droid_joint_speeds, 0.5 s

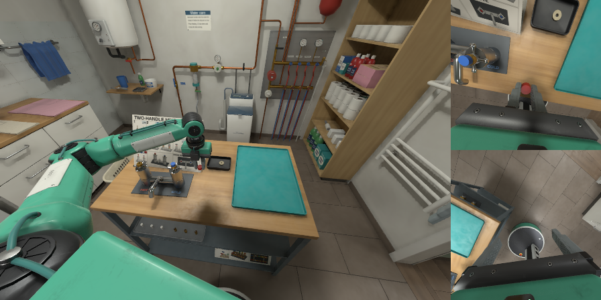R joints 100 83 -83 124 -80 103 -104, 420 -422 1142, 0 0 -100, -57 -82 0, 110. L joints 65 57 -64 115 80 -100 69, 521 291 1010, 0 0 -100, 27 -96 0, 21. Torso joints 689. Base. Camera 134 29 1489, 71 26 -65, 35 -94 0

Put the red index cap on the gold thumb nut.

[-0.01, 0.00, -0.01, 0.00, -0.01, -0.01, 0.00, 0.00, -0.07, 0.53, 0.10, -0.05, 0.14, 0.13, -0.52, 0.86, 0.004, 0.000, 0.000, 0.000]
